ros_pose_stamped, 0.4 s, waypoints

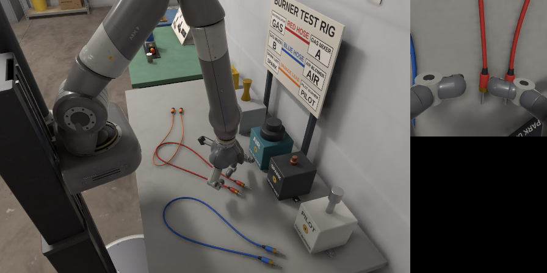R 417 -104 57, 4 2 -100, 91 42 4, 22, tips 0 -26 158, 30 124 158, 0 20 159, -30 124 158. Base. Camera 60 -673 804, 34 69 -64, 89 -46 -2
pose: {position: {x: 0.4171, y: -0.1037, z: 0.0571}, orientation: {x: 0.540, y: 0.841, z: 0.018, w: 0.010}}
gripper: {position: 0.0222}
thumb: {thumb_x: 0.0000, thumb_y: -0.0257, thumb_z: 0.1577}
index: {index_x: 0.0303, index_y: 0.1238, index_z: 0.1579}
middle: {middle_x: 0.0000, middle_y: 0.0197, middle_z: 0.1595}
ring: {ring_x: -0.0303, ring_y: 0.1237, ring_z: 0.1579}
base: {forward: 0.0000, left: 0.0000, turn_left: 0.000}

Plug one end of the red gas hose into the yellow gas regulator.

pose: {position: {x: 0.4351, y: -0.1059, z: 0.0143}, orientation: {x: 0.540, y: 0.840, z: 0.042, w: 0.028}}
gripper: {position: 0.0229}
thumb: {thumb_x: 0.0000, thumb_y: -0.0240, thumb_z: 0.1577}
index: {index_x: 0.0303, index_y: 0.1249, index_z: 0.1576}
middle: {middle_x: 0.0000, middle_y: 0.0220, middle_z: 0.1603}
ring: {ring_x: -0.0303, ring_y: 0.1249, ring_z: 0.1576}
base: {forward: 0.0001, left: 0.0000, turn_left: 0.000}
